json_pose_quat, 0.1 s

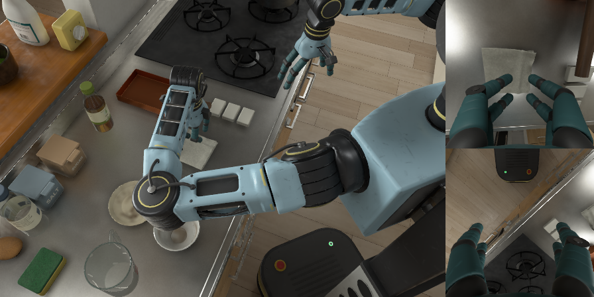R 410 25 205, 0 0 -100, 0 100 0, 112, tips 19 -66 131, 19 66 131, -19 66 131, -19 -66 131. L 435 339 70, 5 -6 -100, 71 -70 7, 23, tips 19 21 131, 19 -19 132, -19 -19 132, -19 19 132. Camera -155 494 895, 51 -21 -83, -37 -93 0
{"right": {"position": [0.410, 0.025, 0.205], "rotation": [0.000, 0.000, -1.000, 0.001], "gripper": 0.112, "thumb": [0.019, -0.066, 0.131], "index": [0.019, 0.066, 0.131], "middle": [-0.019, 0.066, 0.131], "ring": [-0.019, -0.066, 0.131]}, "left": {"position": [0.435, 0.339, 0.070], "rotation": [0.035, 0.922, 0.385, 0.011], "gripper": 0.023, "thumb": [0.019, 0.021, 0.131], "index": [0.019, -0.019, 0.132], "middle": [-0.019, -0.019, 0.132], "ring": [-0.019, 0.019, 0.132]}}

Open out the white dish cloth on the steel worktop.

{"left": {"position": [0.443, 0.331, 0.050], "rotation": [0.017, 0.924, 0.383, 0.006], "gripper": 0.044, "thumb": [0.019, 0.031, 0.131], "index": [0.019, -0.030, 0.131], "middle": [-0.019, -0.031, 0.131], "ring": [-0.019, 0.030, 0.131]}}
